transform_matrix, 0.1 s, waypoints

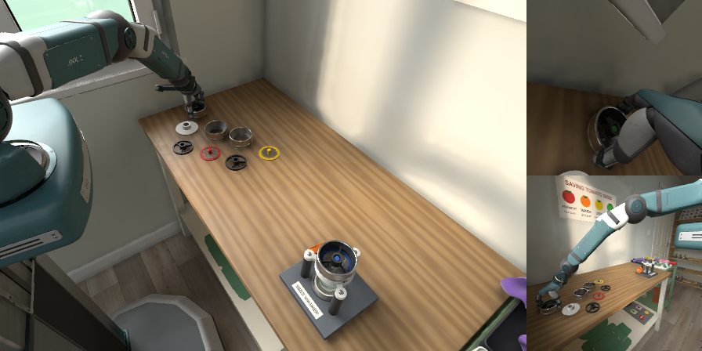R 467 602 23, 0 0 -100, 58 82 0, 76, tips 15 3 124, 21 93 125, 4 94 125. Camera 259 -436 718, 30 62 -72, 90 -43 0
matrix: -0.816 0.578 0.002 0.467 0.578 0.816 0.003 0.602 0.000 0.003 -1.000 0.023; gripper: 0.076; thumb: 0.015 0.003 0.124; index: 0.021 0.093 0.125; middle: 0.004 0.094 0.125

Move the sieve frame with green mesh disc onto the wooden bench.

matrix: -0.818 0.576 -0.003 0.468 0.576 0.818 0.002 0.602 0.003 0.001 -1.000 0.022; gripper: 0.061; thumb: 0.016 0.015 0.124; index: 0.020 0.085 0.126; middle: 0.005 0.090 0.125
